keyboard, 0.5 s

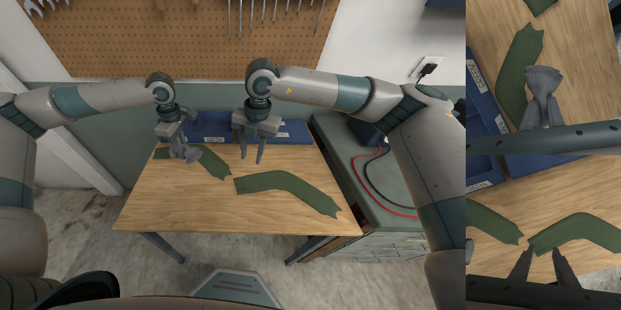R 63 394 363, 0 100 0, 90 0 -43, 42. L -195 443 424, 0 100 -1, -22 -1 -97, 15. Base. Head 6 46. Camera 536, 0 73 69, 100 0 0

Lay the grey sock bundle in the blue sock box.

L> a35 r16 w107 q5 x7
